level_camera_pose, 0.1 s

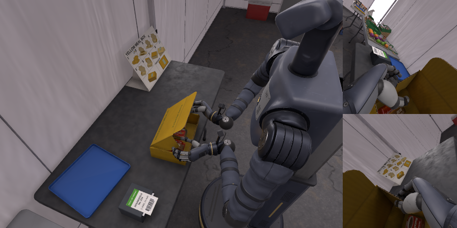R 70 859 842, -99 8 8, 9 2 100, 0, tips 15 38 125, 21 53 126, 4 53 126, -13 52 121, -27 49 109. L 12 850 590, -82 13 56, 57 2 82, 56, tips 15 -11 124, 21 -82 125, 4 -82 125, -13 -83 121, -27 -85 109. Base. Camera 1759, -2 73 68, 100 3 0
R517715461401508508509502600000t500500500i500500500m500500500r500500500l500500500 L503713397418513556557502582056t500500500i500500500m500500500r500500500l500500500 B500500500

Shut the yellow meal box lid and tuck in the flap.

R517715460401508508508503600000t501509497i500494498m500496498 L508711392422520559562510578056
